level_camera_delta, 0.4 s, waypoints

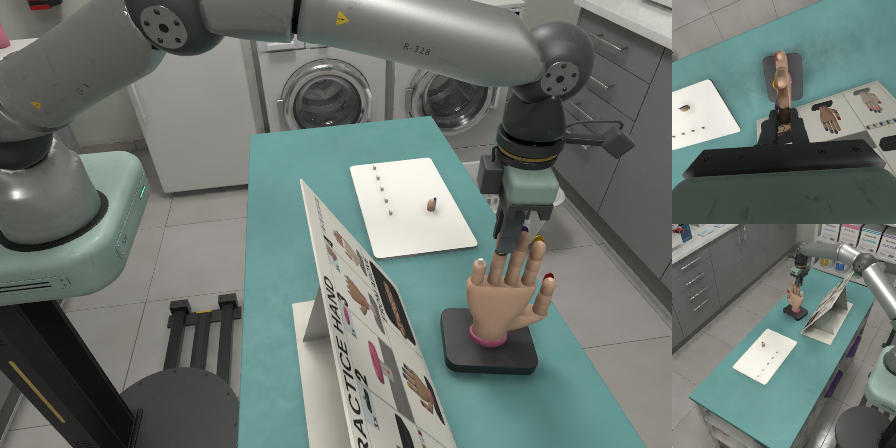R 198 393 435, 0 100 0, -10 0 -100, 16. Base. Camera 623, -3 64 77, 100 5 0

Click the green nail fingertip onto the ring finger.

R500507500500500500484
